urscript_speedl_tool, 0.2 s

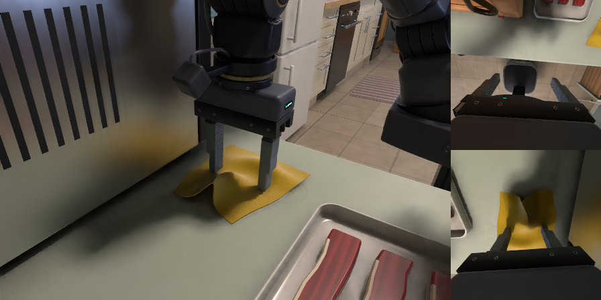R 23 236 361, 0 100 0, -83 0 55, 64. L 348 76 317, 0 100 0, -82 0 57, 110. Camera 1130, 1 49 87, 100 -2 0

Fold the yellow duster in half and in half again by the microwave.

speedl(in_tool([-0.011, 0.001, -0.041, 0.00, 0.01, -0.04]), a=5) # right
rq_move(70) # right
speedl(in_tool([0.002, 0.001, 0.001, 0.00, 0.00, 0.00]), a=5) # left
rq_move(0) # left
